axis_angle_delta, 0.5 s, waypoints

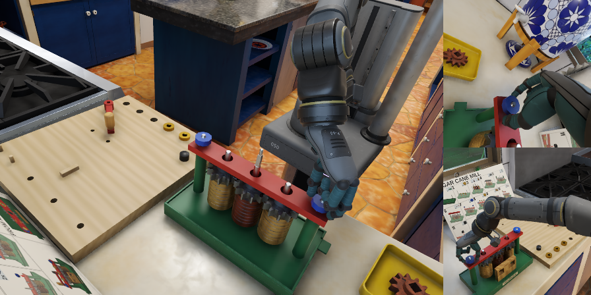R 503 204 160, 0 0 -100, 57 82 0, 21, tips 9 16 105, 17 60 106, 5 38 59. Base. Camera 846 267 471, -63 -48 -61, -67 74 11

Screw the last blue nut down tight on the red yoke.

position: 0.0 0.0 0.1; rotation: 0.07 -0.53 -0.85 0.5; gripper: 0.0; thumb: -0.3 1.9 -0.1; index: 0.4 -1.9 -0.3; middle: 0.0 0.0 0.0
base: 0.0 0.0 0.0
